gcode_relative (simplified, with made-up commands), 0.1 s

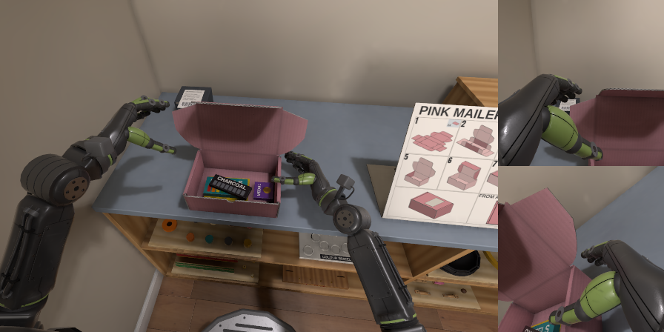R 521 -43 68, 29 94 -19, 95 -30 -2, 96, tips 30 -10 123, 21 105 124, 4 106 126, -12 107 122, -28 104 102. L 472 231 235, 57 -57 -59, -81 -32 -49, 92, tips 15 7 124, 22 -100 125, 4 -100 125, -13 -101 122, -27 -98 105. Base. Head 6 50. Camera 94 8 576, 64 7 -77, 10 -99 0

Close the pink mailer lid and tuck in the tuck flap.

T2 G91 G1 X3.8 Y8.6 Z-9.6 A-3.6 B2.1 C-0.7 S96.0
T2 M100 (thumb) 0.0 1.1 -0.6
T2 M100 (index) 0.0 -0.9 -0.6
T2 M100 (middle) 0.0 -1.4 0.0
T2 M100 (ring) 0.0 -1.5 0.0
